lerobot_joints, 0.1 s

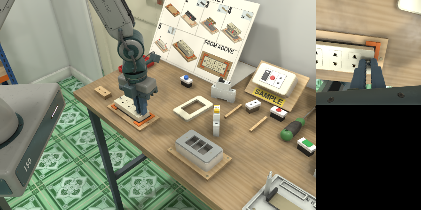R joints -42 39 -13 125 26 18 129, 409 205 47, 1 0 -100, 84 -54 1, 8. Torso joints 566. Camera 551 -530 636, -10 79 -61, 99 5 -9
{"j1.pos": -41.7, "j2.pos": 38.6, "j3.pos": -13.0, "j4.pos": 124.9, "j5.pos": 25.8, "j6.pos": 18.5, "j7.pos": 129.5, "grip.pos": 7, "t1.pos": 566.1}

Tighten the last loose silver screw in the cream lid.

{"j1.pos": -43.4, "j2.pos": 39.0, "j3.pos": -14.8, "j4.pos": 124.8, "j5.pos": 30.5, "j6.pos": 18.6, "j7.pos": 136.0, "grip.pos": 0, "t1.pos": 566.1}
